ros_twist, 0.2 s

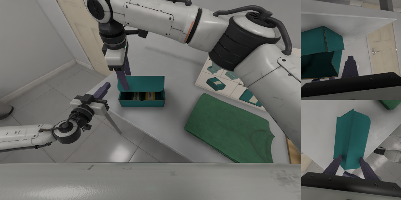R 478 104 179, 12 0 -99, -99 0 -12, 70. L 496 216 125, 97 -17 -19, 18 98 2, 0. Base. Head 0 54. Camera 143 0 491, 58 0 -81, 0 -100 0

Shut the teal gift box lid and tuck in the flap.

right_twist: {linear: {x: 0.000, y: 0.000, z: 0.000}, angular: {x: 0.00, y: 0.00, z: 0.00}}
right_gripper: {position: 0.070}
left_twist: {linear: {x: 0.126, y: 0.046, z: -0.010}, angular: {x: 0.34, y: 0.30, z: -0.96}}
left_gripper: {position: 0.000}
cmd_vel: {linear: {x: 0.000, y: 0.000}, angular: {z: 0.00}}
head: {pan: 0.00, tilt: 0.00}
